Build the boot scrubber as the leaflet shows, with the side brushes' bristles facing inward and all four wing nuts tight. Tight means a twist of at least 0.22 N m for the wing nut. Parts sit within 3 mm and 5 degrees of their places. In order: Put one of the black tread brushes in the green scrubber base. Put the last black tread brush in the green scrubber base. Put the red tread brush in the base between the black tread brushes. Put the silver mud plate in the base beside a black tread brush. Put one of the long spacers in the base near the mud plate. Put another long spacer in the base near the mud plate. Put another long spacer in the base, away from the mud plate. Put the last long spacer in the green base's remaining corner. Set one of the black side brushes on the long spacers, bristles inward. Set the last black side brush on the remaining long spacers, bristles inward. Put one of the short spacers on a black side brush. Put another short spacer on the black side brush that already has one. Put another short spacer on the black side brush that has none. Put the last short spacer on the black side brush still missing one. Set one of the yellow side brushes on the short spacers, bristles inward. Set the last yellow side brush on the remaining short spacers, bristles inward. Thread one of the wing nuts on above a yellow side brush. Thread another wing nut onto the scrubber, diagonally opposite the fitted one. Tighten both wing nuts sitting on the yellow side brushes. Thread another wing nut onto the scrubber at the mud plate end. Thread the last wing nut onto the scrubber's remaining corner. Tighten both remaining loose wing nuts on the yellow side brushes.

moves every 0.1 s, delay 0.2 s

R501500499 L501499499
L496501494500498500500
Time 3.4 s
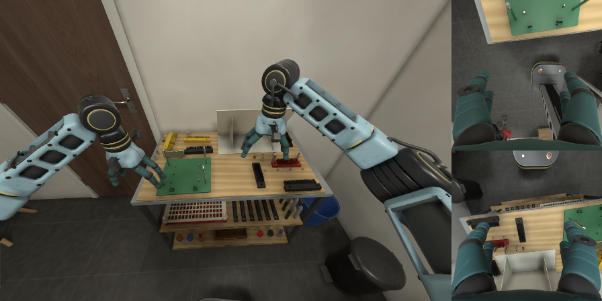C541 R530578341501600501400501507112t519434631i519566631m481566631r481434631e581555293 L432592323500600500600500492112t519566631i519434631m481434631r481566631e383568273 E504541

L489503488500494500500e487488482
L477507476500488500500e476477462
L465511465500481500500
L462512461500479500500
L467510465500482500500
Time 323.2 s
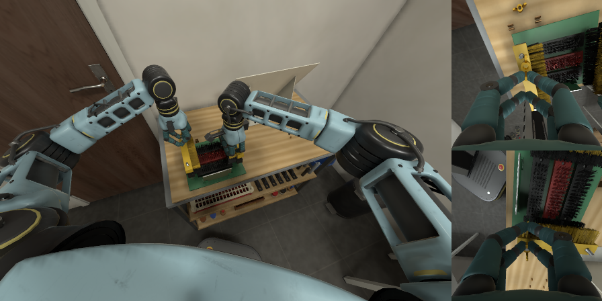C554 R505611331502600500456501590000t519496630i519507630m481507631r481493631e570557292 L457606340500600500600500507000t519506631i519491631m481493629r481504629e397569296 E511554

L495500505501500500500
L495500505
L496501504
L497503502
L499505500
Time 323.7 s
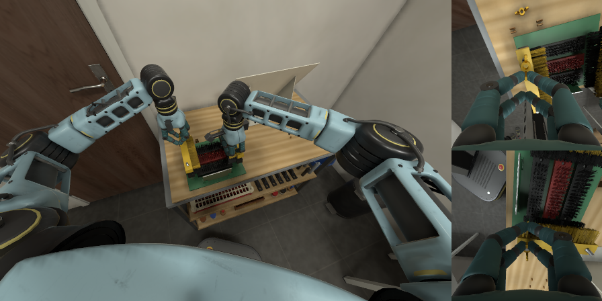C554 R505611331502600500456501590000t519496630i519507630m481507631r481493631e570557292 L455606341500600500600500507000t519506631i519491631m481493629r481504629e397569295 E511554

L500506499
L501507499
L501507498
L501507498
L501507498
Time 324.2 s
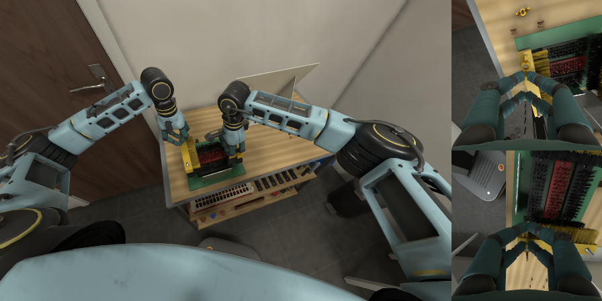C554 R505611331502600500456501590000t519496630i519507630m481507631r481493631e570557292 L455609342500600500600500507000t519506631i519491631m481493629r481504629e396569295 E511554

L501507499
L501506499
hold
hold
hold
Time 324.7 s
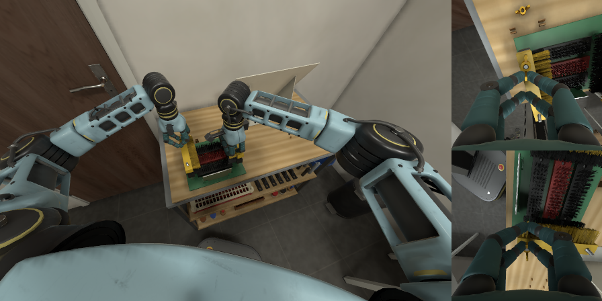C554 R505611331502600500456501590000t519496630i519507630m481507631r481493631e570557292 L455611342500600500600500507000t519506631i519491631m481493629r481504629e396570294 E511554

R501499505500521500500 L495500499500521500500
R500499511500542500500 L489500500500543500500
R500499516500562500500 L483500503500564500500e490490494
R502499518500573500500 L481501507500575500500e491489495
R507499519500578500500 L482501511500580500500e494490498
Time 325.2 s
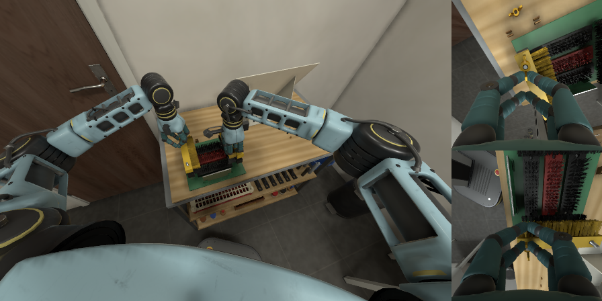C554 R504611333502600499477501597000t519496630i519507630m481507631r481492631e569557292 L453612342501600501599500483000t519506631i519491631m481493629r481504629e395570294 E511554

R511499518501581500500 L485501515500583500500e498493501
R515499516501581500500 L489501519500583500500e503496505
R518499514501582499500 L493500521500584501500e507496509
R521499510500582500500 L498500522501583501500
R523499507500582500500 L502500522501584501500
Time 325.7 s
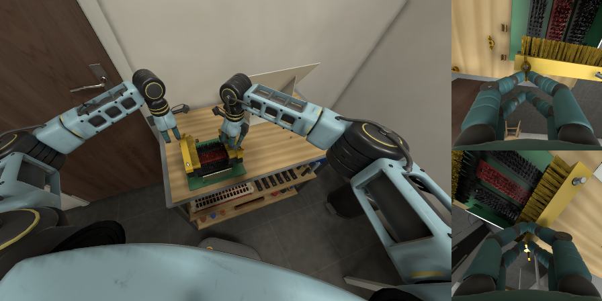C554 R506611340500600498571501570000t519496630i519507630m481507631r481492631e566558292 L447612347501600499534499406000t519506631i519492631m481493629r481504629e393566293 E511554

R523499501500582500500 L507500521501584500500
R523499497500581499500 L511500519501584500500
R522499492500581499500 L515500515501583500500
R520499488500581500500 L518500511501583501500
R517499484500581500500e520514492 L522500507501583501500
